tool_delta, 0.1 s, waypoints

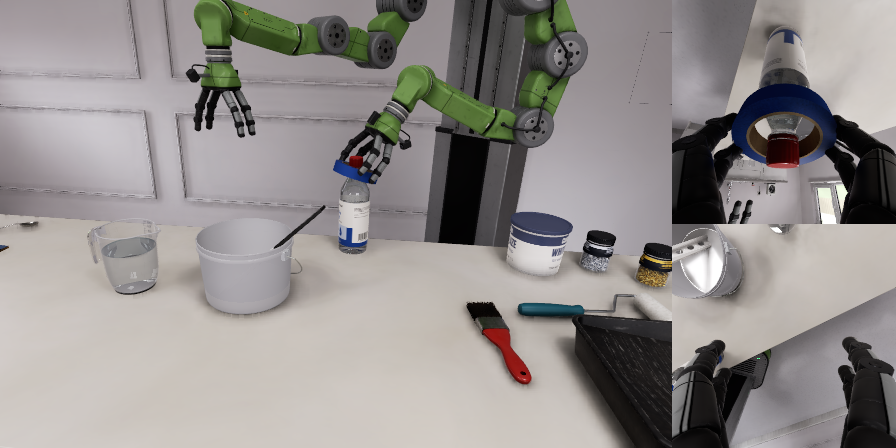R -270 163 1046, 0 100 0, -84 1 54, 126, tips 18 -74 147, 18 74 147, -18 74 147, -18 -74 147. L 58 249 1015, -55 80 -24, 39 0 -92, 98, tips 19 58 148, 18 -56 147, -18 -55 147, -18 57 147. Camera 467, 1 36 93, 100 -2 0

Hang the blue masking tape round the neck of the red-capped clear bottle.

R500499500500500499500 L507500511500500499485t500486501i501525500m501527500r501470500
